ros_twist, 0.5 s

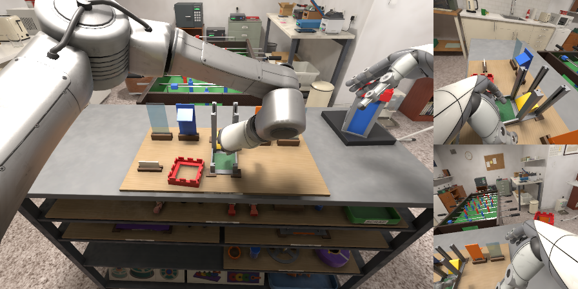R 576 -315 284, 17 62 -77, 92 -37 -9, 104, tips 9 -10 133, 25 112 135, 6 113 135, -11 113 131. L 621 -62 107, 61 -21 -76, -2 -97 25, 40, tips 12 -12 134, 16 -90 135, 7 -47 80, -11 -44 71. Camera 141 -3 485, 78 1 -63, 0 -100 0

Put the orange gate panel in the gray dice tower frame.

right_twist: {linear: {x: 0.026, y: 0.106, z: 0.033}, angular: {x: -0.03, y: -0.16, z: 0.63}}
right_gripper: {position: 0.104}
right_thumb: {thumb_x: 0.000, thumb_y: 0.000, thumb_z: 0.000}
right_index: {index_x: 0.000, index_y: 0.000, index_z: 0.000}
right_middle: {middle_x: 0.000, middle_y: 0.000, middle_z: 0.000}
right_ring: {ring_x: 0.000, ring_y: 0.000, ring_z: 0.000}
left_twist: {linear: {x: 0.000, y: 0.000, z: 0.000}, angular: {x: 0.00, y: 0.00, z: 0.00}}
left_gripper: {position: 0.041}
left_thumb: {thumb_x: 0.000, thumb_y: 0.000, thumb_z: 0.000}
left_index: {index_x: 0.000, index_y: 0.000, index_z: 0.000}
left_middle: {middle_x: 0.000, middle_y: 0.000, middle_z: 0.000}
left_ring: {ring_x: 0.000, ring_y: 0.000, ring_z: 0.000}
